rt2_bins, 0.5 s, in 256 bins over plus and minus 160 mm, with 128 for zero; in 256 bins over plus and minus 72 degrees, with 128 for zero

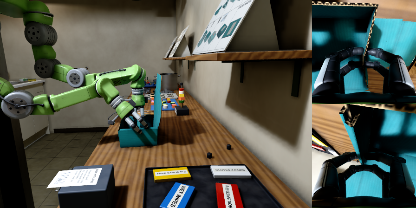R 601 -81 69, 68 -17 -72, -6 96 -28, 5, tips 18 -13 132, 18 8 123, -18 4 132, -18 -6 132. L 562 130 40, 0 0 -100, -7 100 0, 0, tips 18 8 130, 18 -7 131, -18 -7 130, -18 9 130. Base. Camera 649 -911 361, 0 98 -21, 100 -1 -3

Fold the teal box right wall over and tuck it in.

0 129 127 116 120 132 128 255 128 128 128 128 128 128 128 128 128 128 128 128 128 120 128 128 128 128 255 128 128 128 128 128 127 128 128 128 128 127 127 128 128 128
